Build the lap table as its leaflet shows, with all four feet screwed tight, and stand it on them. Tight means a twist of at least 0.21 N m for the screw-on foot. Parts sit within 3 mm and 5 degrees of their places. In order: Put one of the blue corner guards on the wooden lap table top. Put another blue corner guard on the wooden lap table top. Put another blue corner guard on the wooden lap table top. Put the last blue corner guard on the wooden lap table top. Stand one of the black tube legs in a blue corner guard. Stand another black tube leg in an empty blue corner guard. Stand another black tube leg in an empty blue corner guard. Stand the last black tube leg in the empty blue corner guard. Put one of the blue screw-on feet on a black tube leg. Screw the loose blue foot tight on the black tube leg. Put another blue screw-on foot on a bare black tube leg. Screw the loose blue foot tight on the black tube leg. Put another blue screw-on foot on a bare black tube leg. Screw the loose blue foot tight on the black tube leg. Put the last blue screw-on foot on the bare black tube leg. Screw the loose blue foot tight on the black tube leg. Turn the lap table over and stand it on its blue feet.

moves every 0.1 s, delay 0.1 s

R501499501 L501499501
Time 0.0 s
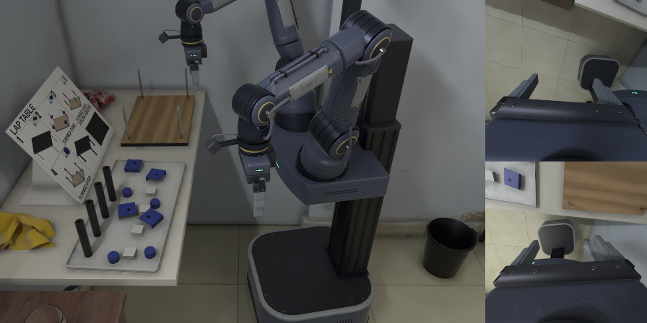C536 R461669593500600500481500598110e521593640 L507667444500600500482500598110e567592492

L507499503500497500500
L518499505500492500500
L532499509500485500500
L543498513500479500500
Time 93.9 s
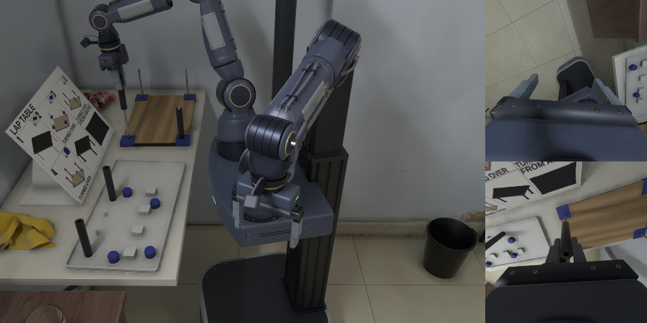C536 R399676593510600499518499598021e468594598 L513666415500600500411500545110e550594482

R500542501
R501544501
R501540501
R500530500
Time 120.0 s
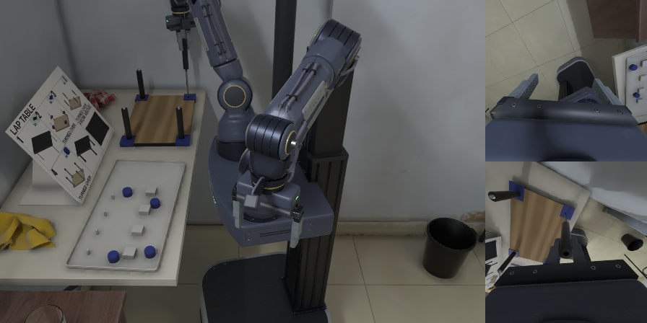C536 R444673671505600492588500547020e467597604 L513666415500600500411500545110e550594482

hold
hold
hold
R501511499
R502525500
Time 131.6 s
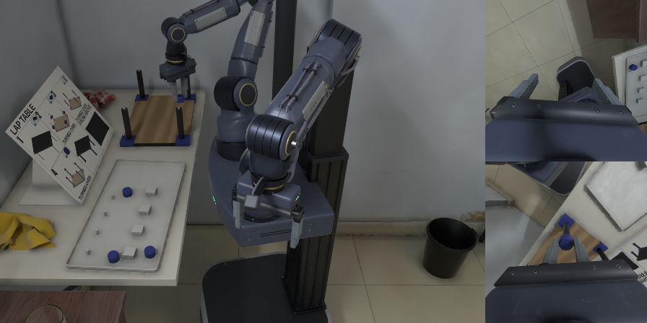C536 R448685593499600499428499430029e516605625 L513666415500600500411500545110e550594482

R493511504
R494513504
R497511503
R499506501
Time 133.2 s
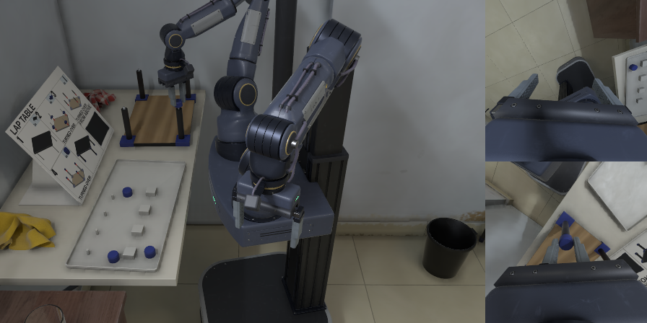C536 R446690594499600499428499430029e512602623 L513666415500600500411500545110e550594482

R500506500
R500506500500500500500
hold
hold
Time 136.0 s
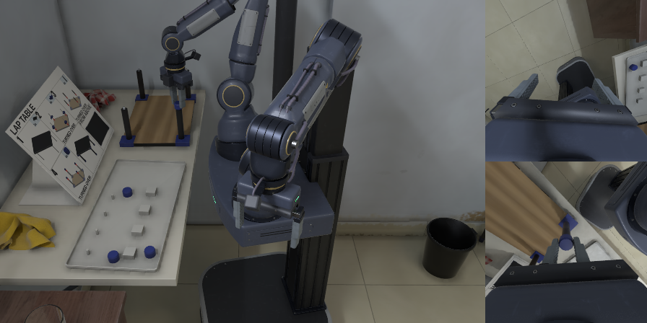C536 R445692595500600500568500427029e511592602 L513667415500600500411500545110e550594482

R500503498499514500508
hold
R500503499500501500500
hold
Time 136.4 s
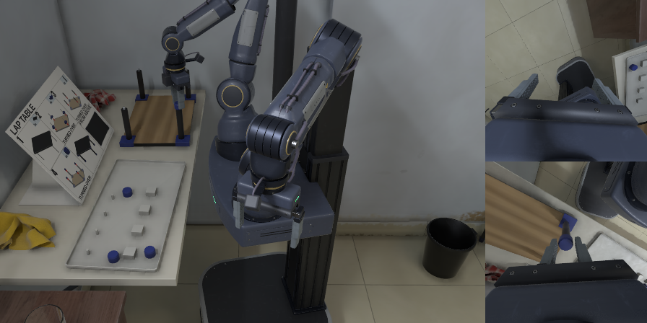C536 R445693595500600500554500416041e511592601 L513667415500600500411500545110e550594482

R500500500
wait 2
R500500500500477500500
R500500500500453500500
R500501500500441500500
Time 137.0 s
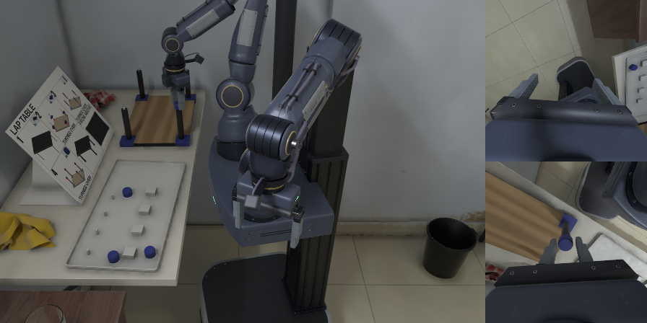C536 R445693595500600500563500422037e511592601 L513666414500600500411500545110e550594482

R500501500500439500500
R500501499500440500500
R500500499500440500500
R500500500500441500500
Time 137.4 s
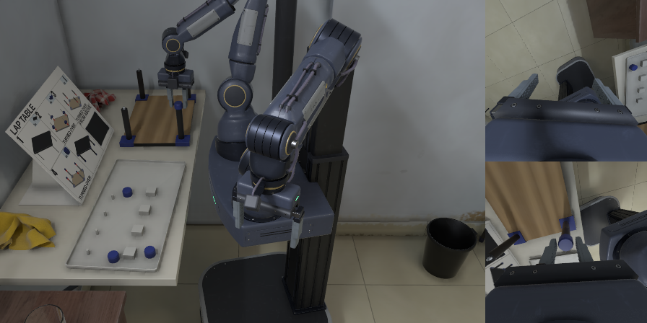C536 R445693594500600500600500495037e511593604 L513666415500600500411500545110e550594482

R500500501500441500500e499504510
R500501501500440500500
R500501500500440500500
R500501500500440500500
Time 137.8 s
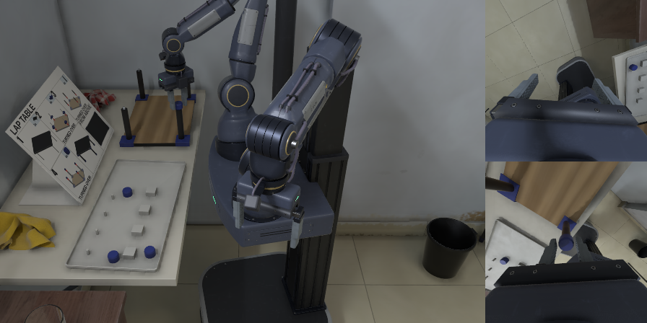C536 R445693594500600500570500571037e511594608 L513666415500600500411500545110e550594482

R500500500500439500500
R500500500501441500500
R500500500501441500500
R500500500500440500500
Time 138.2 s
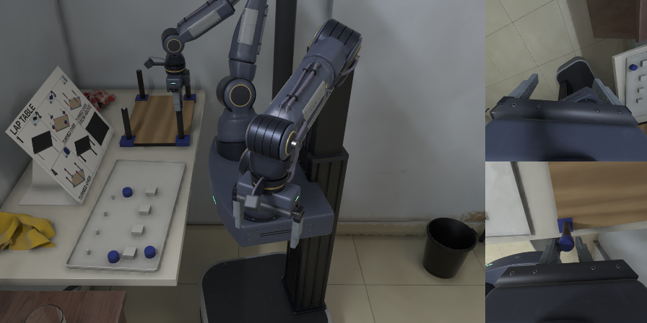C536 R445694594500600500492500600037e511595610 L513666415500600500411500545110e550594482

R500500500500440500500
R500501500500440500500
R500501500500441500500
R499501500500440500500e499506511
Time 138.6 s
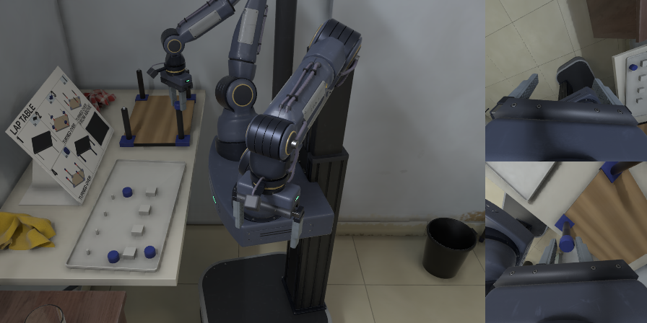C536 R446694594500600500420500560037e510597613 L513666415500600500411500545110e550594482

R500500500500441500500
R500500501500440500500
R500500500500440500500
R500501500500440500500
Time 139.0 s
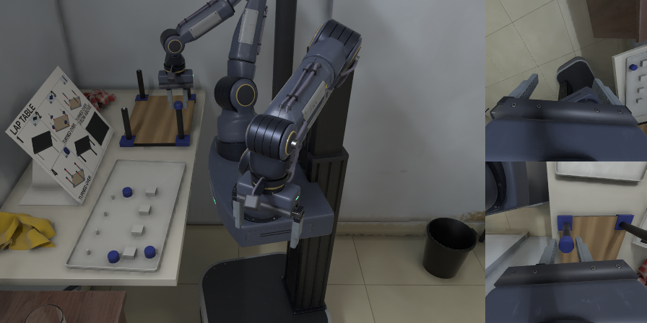C536 R446694594500600500402500479037e510599617 L513666415500600500411500545110e550594482

R500501500500439500500
R500501500500440500500
R500500500500443501500e499510516
R500500500500457500500
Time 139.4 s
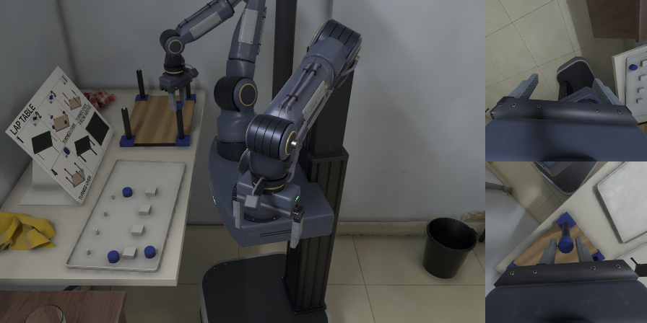C536 R445695595500600500452500412037e509601621 L513666415500600500411500545110e550594482

R500500500500471500483
R500500500500487500500
hold
R500500500500499500500
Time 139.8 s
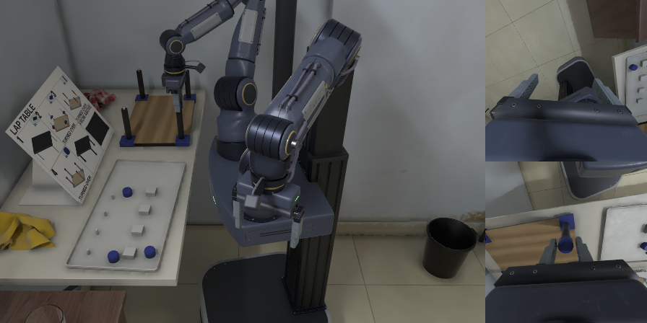C536 R445695595500600500495500400037e509604625 L513667415500600500411500545110e550594482

hold
R500500499
hold
hold
R500500499500524500500
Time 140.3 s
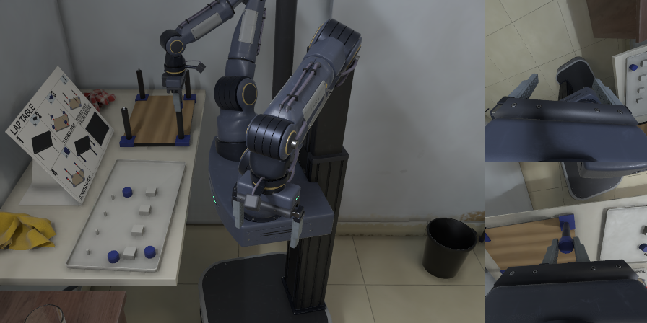C536 R445695595500600500496500400029e509604625 L513666415500600500411500545110e550594482

R500500499500547500500
R500499499500558500500
R500499499500559500500
R500499499500558500500
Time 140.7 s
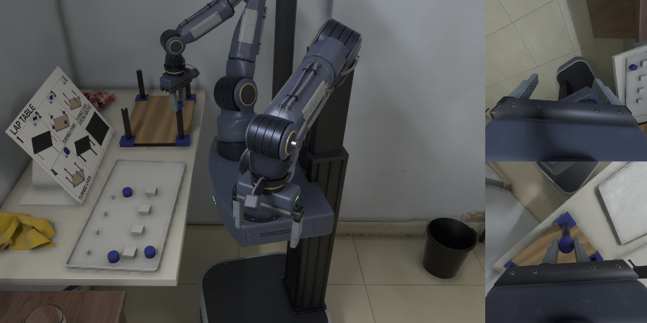C536 R446695595500600500438500422029e510601621 L513666415500600500411500545110e550594482

R500499499500558500500
R500499499500558500500
R500500499500559500500
R500499500500559500500
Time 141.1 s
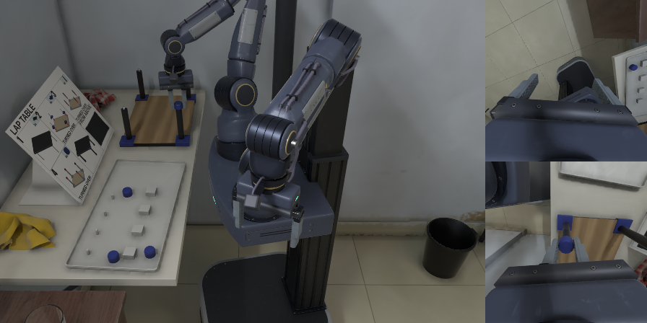C536 R446695594500600500400500494029e510598616 L513666415500600500411500545110e550594482

R500499500500558500500
R500499500500559500500
R500499500500559500500e501498495
R500500500500559500500
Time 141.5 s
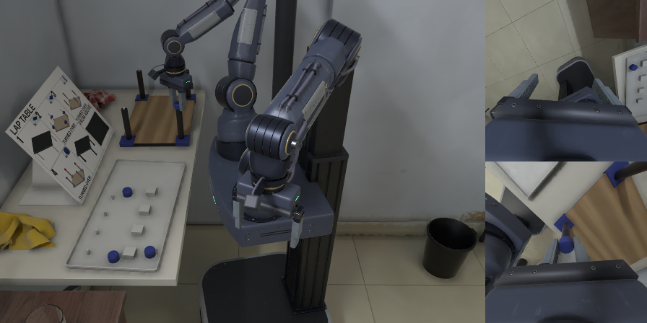C536 R445695594500600500428500570029e510596613 L513666415500600500411500545110e550594482

R500500499500558500500
R501500499500558500500
R501500499500558500500
R501500499500559500500
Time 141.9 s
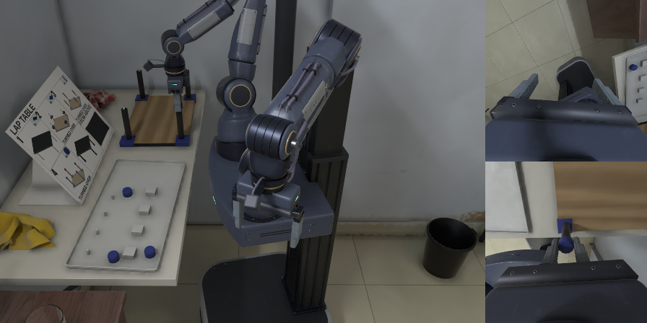C536 R445695594500600500503500600029e510595610 L513666415500600500411500545110e550594482

R501500499500559500500
R501500499500558500500
R501500499500559500500
R501500499500560500500
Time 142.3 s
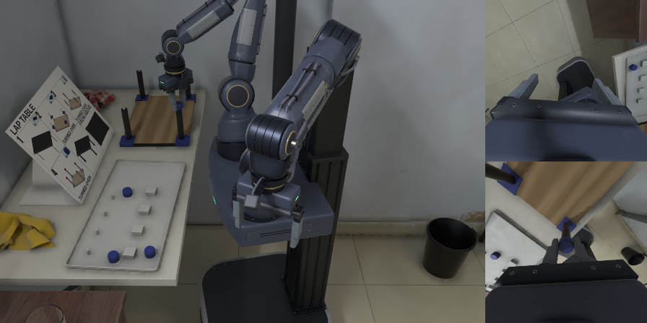C536 R445695594500600500576500565029e510594607 L513666415500600500411500545110e550594482

R500500499500559500500
R500500499500558500500
R500499499500559500500
R500499499500559500500
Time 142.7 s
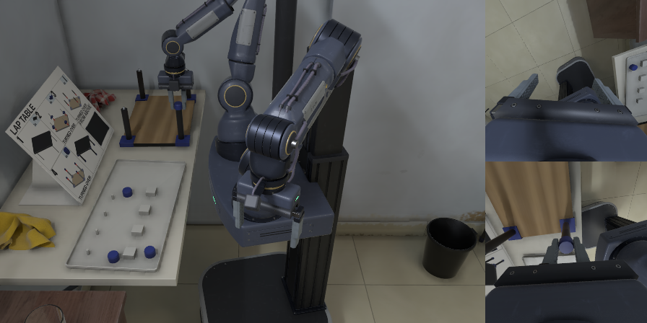C536 R445695594500600500599500487029e509593604 L513666415500600500411500545110e550594482

R500499499500556500500
R501499500500543500500
R501499500500529500515
R501499500500513500508
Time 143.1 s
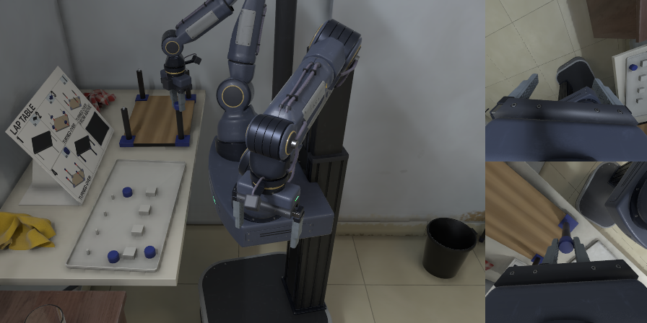C536 R445695594500600500568500426029e509592602 L513666415500600500411500545110e550594482

hold
hold
R500499500500500500500
hold
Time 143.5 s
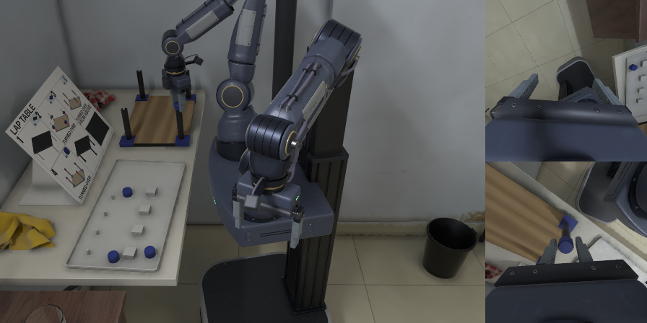C536 R445695594500600500562500422037e509592602 L513666415500600500411500545110e550594482

R500500500
hold
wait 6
R500500500500477500500
R500500501500454500500e501503508
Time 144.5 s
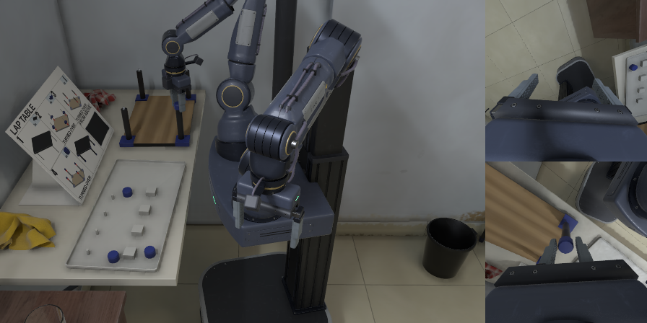C536 R445695594500600500562500422037e509592602 L513667415500600500411500545110e550594482

R501500500500442500500
R501500500500441500500
R500500500500442500500
R500500500500442500500
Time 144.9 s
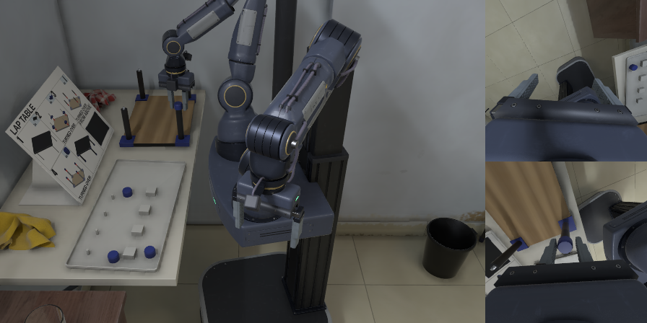C536 R445695594500600500599500483037e510593605 L513666415500600500411500545110e550594482

R500500500500441500500
R500500500500442500500
R500500500500441500500
R500500500500442500500
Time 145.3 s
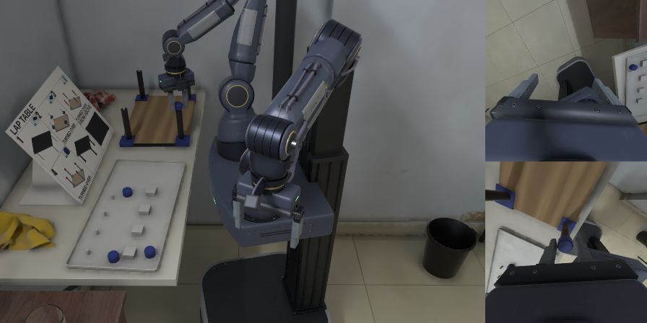C536 R445695594500600500579500562037e510594607 L513666415500600500411500545110e550594482

R500499500500442500500
R500499500500441500500
R500500500500441500500
R500500500501441500500
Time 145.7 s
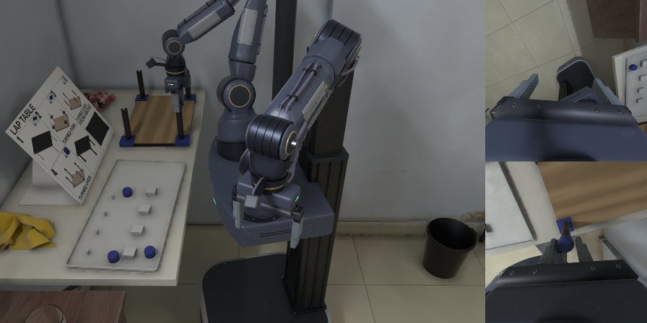C536 R446695594500600500508500600037e510595609 L513667415500600500411500545110e550594482

R500500500501442500500
R500500500500442500500e499505511
R500500500500441500500
R500500500500441500500
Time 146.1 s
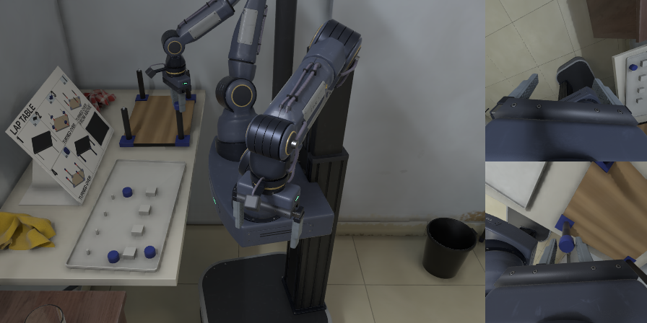C536 R446695594500600500431500573037e510596613 L513667414500600500411500545110e550594482

R500500500500441500500
R500500500500442500500
R500499500500442500500
R500499500500441500500
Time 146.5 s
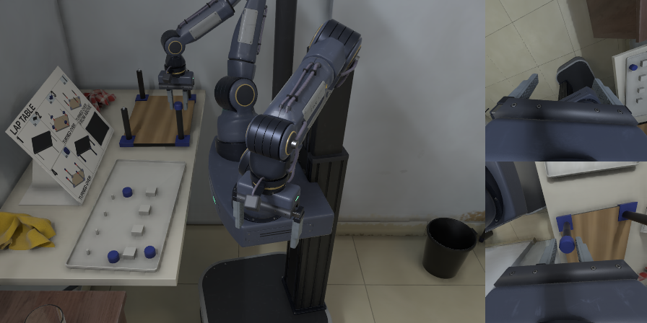C536 R446695594500600500400500498037e510598616 L513667415500600500411500545110e550594482

R499500501500441500500
R499500500500441500500e499508514
R500500500500442501500
R500499500500444501500
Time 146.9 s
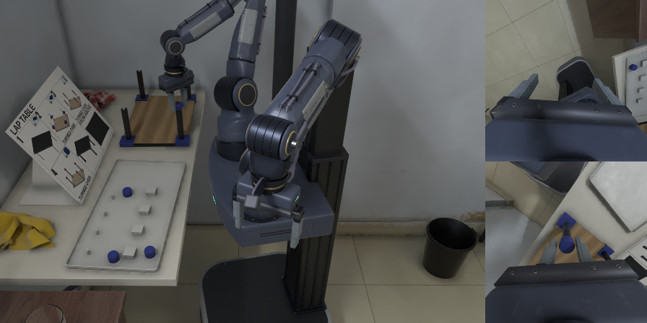C536 R446695594500600500435500424037e509601621 L513667415500600500411500545110e550594482

R500500500500458500500
R500500500500473500484
R500500500500487500500
R500499500500495500500
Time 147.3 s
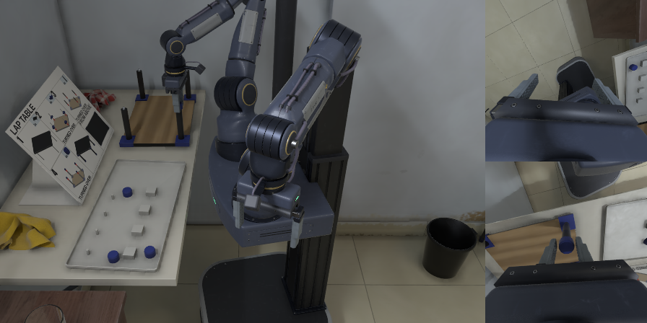C536 R445695595500600500491500400037e509604625 L513666415500600500411500545110e550594482

hold
hold
hold
R500499500500500500490
R500499500500504500500
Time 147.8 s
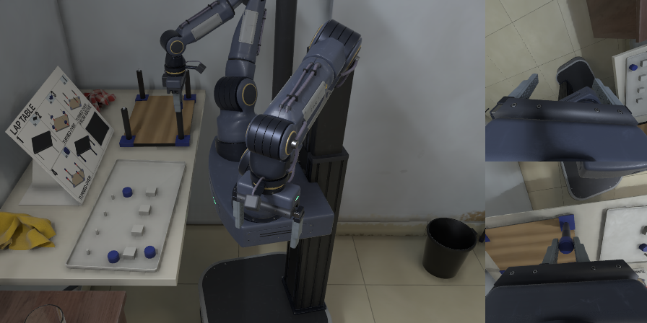C536 R446695595500600499496499400029e509604626 L513666415500600500411500545110e550594482

R500499500500524500500
R500499500500545500500
R500499500500556500500
R500500500500559500500
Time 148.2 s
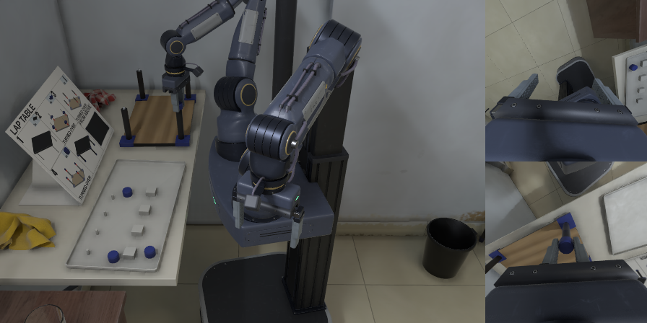C536 R446695594500600500455499410029e510603623 L513666415500600500411500545110e550594482

R500500500500558500500
R500499500500559500500
R501499501500560500500
R501499501500558500500
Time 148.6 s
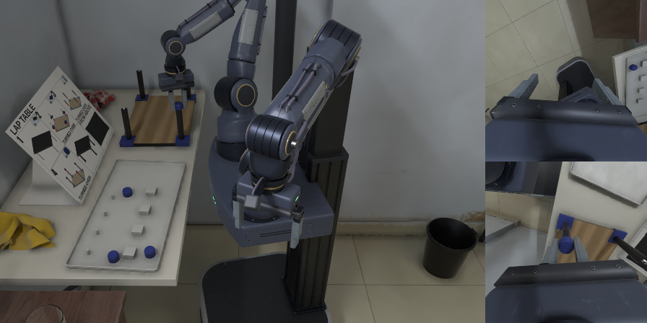C536 R446695594499600500404499473029e510599617 L513667415500600500411500545110e550594482

R501499501500559500500
R500499500500559500500
R500499500500560500500e500497495
R500499500499558500500
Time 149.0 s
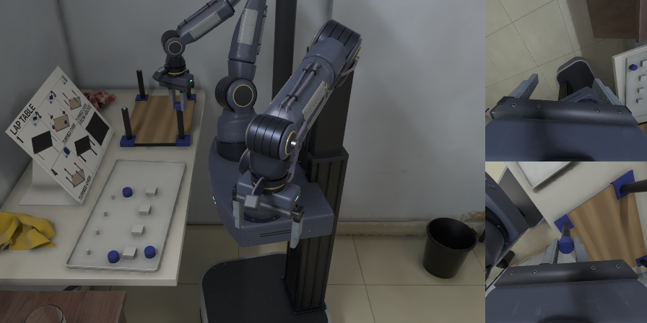C536 R446695594500600501415499553029e510597613 L513666415500600500411500545110e550594482

R500499499499559500500
R501499499500559500500
R501499499500558500500
R501499499499559500500
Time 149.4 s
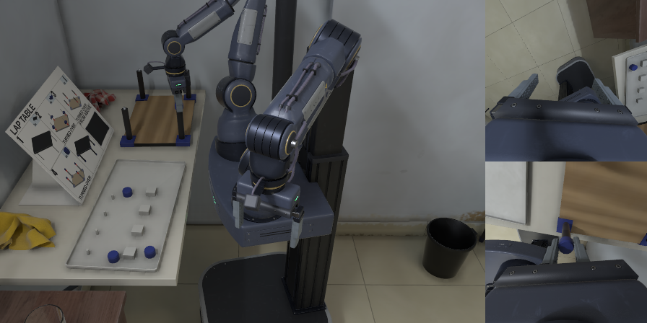C536 R445695594500600501483499599029e510596611 L513666415500600500411500545110e550594482

R500499499499558500500
R500499499499558500500
R500499499500560500500
R500499499500559500500
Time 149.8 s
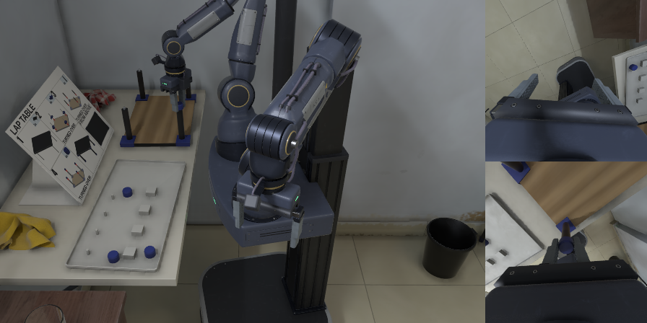C536 R445695594500600501561499579029e510594608 L513666415500600500411500545110e550594482

R500499499500560500500
R500500499500558500500
R500500499500558500500
R500500499500558500500
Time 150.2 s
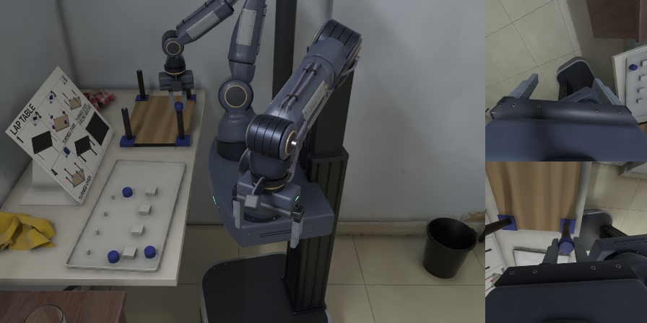C536 R445695594501600500600499508029e509593605 L513666415500600500411500545110e550594482

R500500499500559500500
R500500500500556500500
R499500500500543500500
R499500500500528500514
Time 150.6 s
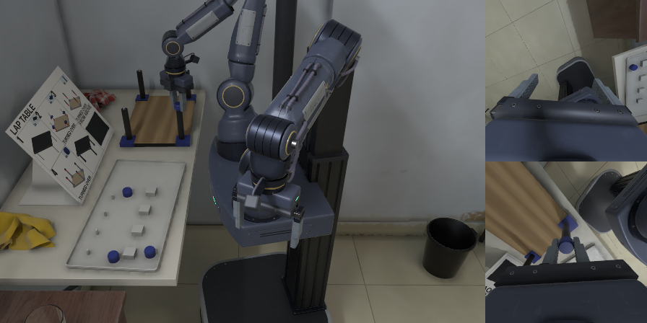C536 R446695594501600500571499430029e509592602 L513667414500600500411500545110e550594482

R499500500500514500508
hold
hold
hold
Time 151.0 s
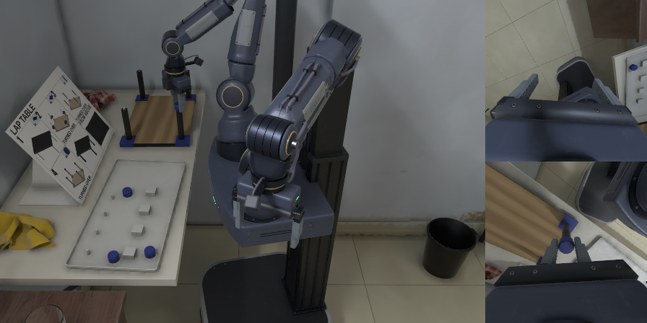C536 R445695594500600500562499421037e509592602 L513667415500600500411500545110e550594482

hold
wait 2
R500500500500477500500
R500500500500454500500e501502508
R500500500500442500500
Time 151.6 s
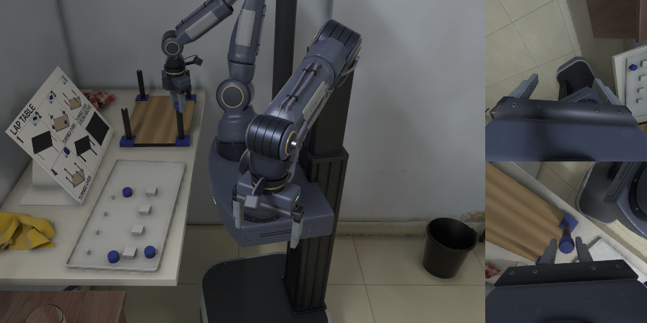C536 R445695594500600500570499428037e509592602 L513667415500600500411500545110e550594482

R500499500500441500500
R501499500500442500500
R500500500500441500500
R500500501500441500500
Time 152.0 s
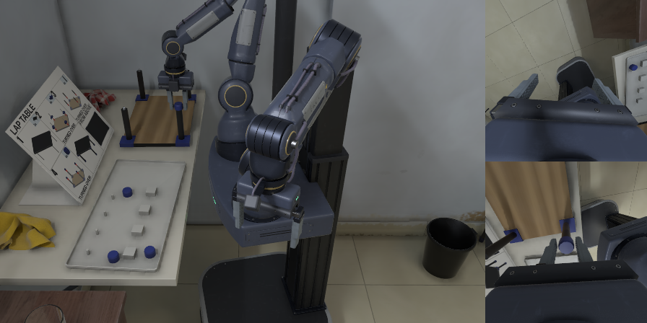C536 R445695594500600500600500503037e509593605 L513667415500600500411500545110e550594482

R500500501500440500500
R500499500500442500500
R500499500500441500500
R500499500500442500500
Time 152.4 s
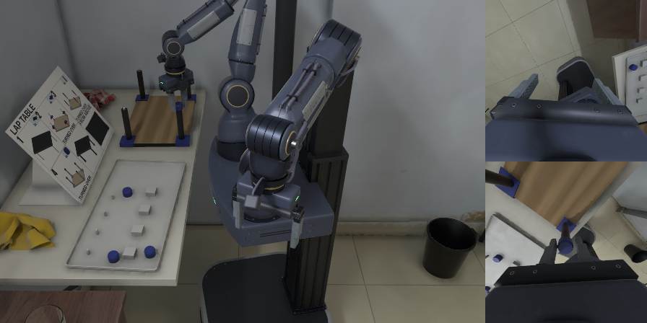C536 R445695594500600500565500576037e510594607 L513667415500600500411500545110e550594482

R500500500500441500500
R500500500500442500500
R500500500500440500500
R500500500500442500500e500504510
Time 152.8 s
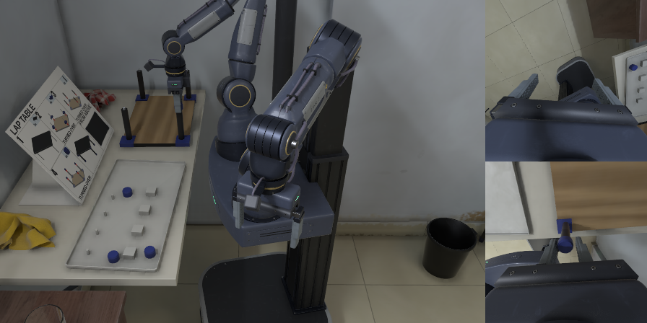C536 R445695594500600500487500599037e510595610 L513667415500600500411500545110e550594482

R500500500500442500500
R500500500500440500500
R500499500500441500500
R500499500500442500500
